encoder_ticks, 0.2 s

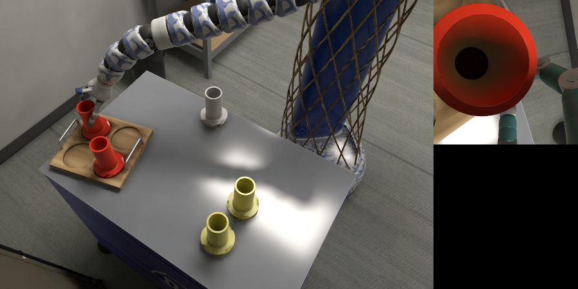R joints 61 21 16 2 22 -13 75, 173 -1110 112, 5 -58 -81, -99 -10 1, 58, tips 0 -73 148, 14 12 146, -15 12 146. Torso joints 777. Camera 1090 -746 1115, -57 7 -82, 13 99 -1
2742,2288,2230,2070,2304,1896,2906,58,0,-73,148,14,12,146,-15,12,146,777

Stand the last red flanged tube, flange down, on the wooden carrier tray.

2747,2290,2227,2068,2300,1898,2904,73,0,-79,148,26,17,146,-27,17,146,777
